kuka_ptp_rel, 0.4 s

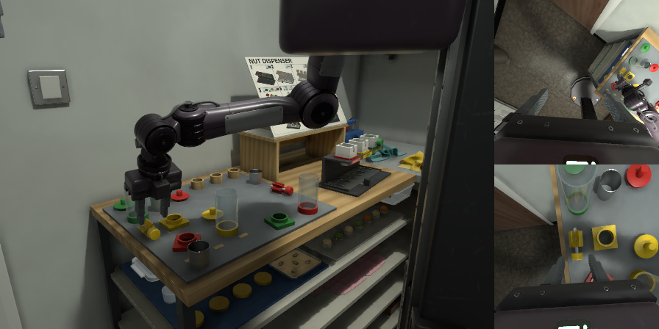R joints 12 15 -40 88 -19 -81 89, 474 -94 77, 26 -16 -95, -51 -86 0, 46. L joints 128 34 -119 91 -84 30 141, 519 203 458, 0 0 -100, 0 -100 0, 110. Torso joints 939. Base. Camera 27 487 411, 33 -90 -30, -94 -34 -1

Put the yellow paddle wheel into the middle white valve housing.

R: PTP_REL {A1 2.15, A2 0.86, A3 -4.17, A4 -5.83, A5 0.17, A6 5.35, A7 3.30}
L: PTP_REL {A1 0.01, A2 0.02, A3 0.01, A4 0.06, A5 0.00, A6 -0.01, A7 0.04}
